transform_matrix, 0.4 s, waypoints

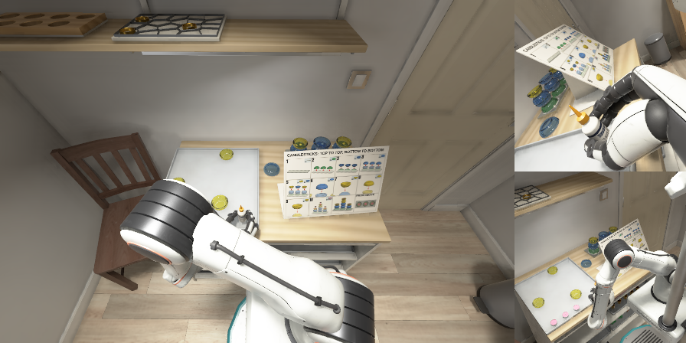R 409 216 77, 92 -17 -36, -18 -98 0, 28, tips 21 38 176, 34 87 178, 9 89 178, -14 59 84, -31 58 76. Base. Head 0 50. Camera 17 159 828, 64 0 -77, 0 -100 0
matrix: 0.355 -0.178 0.918 0.409 -0.066 -0.984 -0.165 0.216 0.932 -0.002 -0.361 0.077; gripper: 0.028; thumb: 0.021 0.038 0.176; index: 0.034 0.087 0.178; middle: 0.009 0.089 0.178; ring: -0.014 0.059 0.084; little: -0.031 0.058 0.076
base: 0.000 0.000 0.000
head: -0.001 0.881

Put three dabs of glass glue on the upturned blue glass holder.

matrix: 0.273 -0.247 0.930 0.422 -0.151 -0.966 -0.212 0.217 0.950 -0.082 -0.301 0.114; gripper: 0.014; thumb: 0.021 0.044 0.175; index: 0.033 0.085 0.177; middle: 0.009 0.086 0.177; little: -0.030 0.057 0.077
